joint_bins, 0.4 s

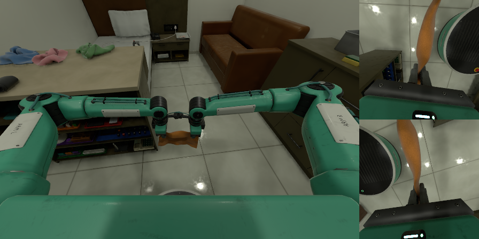R joints 86 30 -104 113 80 -77 -5, 479 -74 620, 0 0 -100, 100 0 0, 5. L joints 80 32 -96 114 77 -83 -8, 482 86 621, 0 0 -100, -100 1 0, 8. Torso joints 385. Base. Head 0 50. Camera 132 0 1171, 64 0 -77, 0 -100 0

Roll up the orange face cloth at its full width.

128 128 128 128 128 128 128 0 128 128 128 128 128 128 128 10 128 128 128 128 128 128
